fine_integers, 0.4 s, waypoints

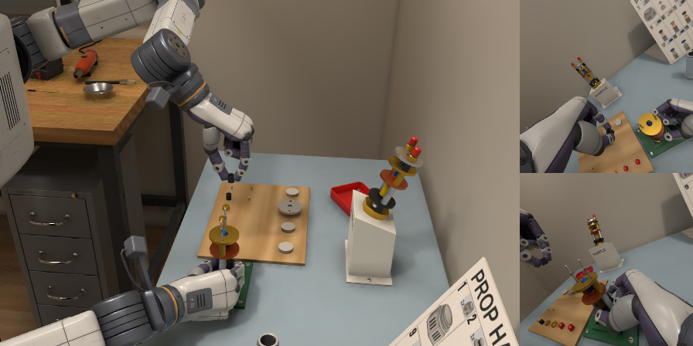R 539 -107 864, 5 93 -36, 99 -1 12, 7, tips 22 31 124, 17 63 125, 6 43 72, -10 40 64, -21 39 58. L 540 -28 1002, 2 0 -100, -100 0 -2, 0, tips 15 -37 124, 16 -58 125, 7 -45 63, -10 -42 56, -22 -42 51. Base. Camera 677 -840 1475, -9 86 -50, 99 11 1
53909,-10664,86408,-14439,-15514,-11239,735,2217,3083,12368,1694,6296,12496,581,4339,7214,-1014,4004,6449,-2114,3889,5815,54032,-2767,100221,-22127,22093,-226,0,1494,-3725,12401,1592,-5777,12483,685,-4482,6266,-1042,-4205,5646,-2195,-4161,5110,0,0,0

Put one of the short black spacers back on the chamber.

53853,-10637,85091,-14577,-15555,-10959,830,1482,2960,12393,1498,6338,12510,624,4339,7186,-1025,4020,6426,-2099,3933,5764,54001,-10602,100091,-22130,22108,-244,0,1591,-4814,12031,1763,-4750,12110,682,-4481,6252,-1062,-4224,5636,-2129,-4090,5156,-7,-1,0
